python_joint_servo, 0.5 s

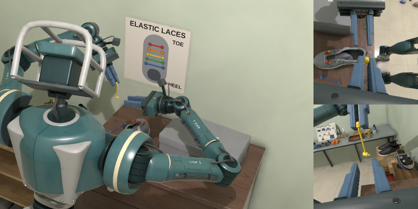R joints 63 47 -62 107 -41 46 -63, 426 -9 262, -9 98 -16, 100 9 0, 24. L joints 97 38 -69 98 -60 85 -34, 426 54 325, -10 -57 -82, -99 17 0, 8. Torso joints 405. Base. Camera -761 -619 1113, 78 32 -54, 42 -90 7
right.servo_j([1.102, 0.812, -1.086, 1.865, -0.720, 0.798, -1.099])
right.gripper.move(0.024)
left.servo_j([1.699, 0.664, -1.210, 1.702, -1.044, 1.484, -0.588])
left.gripper.move(0.008)
torso.move(0.405)
base.move(0.000, 0.000, 0.000)

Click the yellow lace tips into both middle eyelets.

right.servo_j([1.093, 0.853, -1.057, 1.868, -0.690, 0.836, -1.114])
left.servo_j([1.964, 0.409, -1.389, 1.553, -1.140, 1.788, -0.489])
left.gripper.move(0.007)
